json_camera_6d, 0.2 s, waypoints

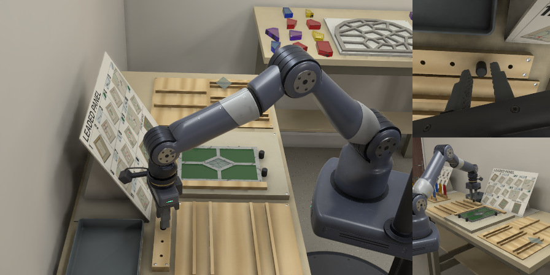R -106 197 1291, -4 80 60, -36 -57 74, 28. Base. Camera 966, 4 -80 -60
{"arm": {"position": [-0.106, 0.197, 1.291], "rotation": [-0.933, 0.186, -0.307, -0.357, -0.568, 0.741], "gripper": 0.028}, "base": [0.000, 0.000, 0.000]}

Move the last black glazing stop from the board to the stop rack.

{"arm": {"position": [-0.102, 0.167, 1.295], "rotation": [-0.933, 0.187, -0.306, -0.357, -0.568, 0.741], "gripper": 0.028}, "base": [0.000, 0.000, 0.001]}
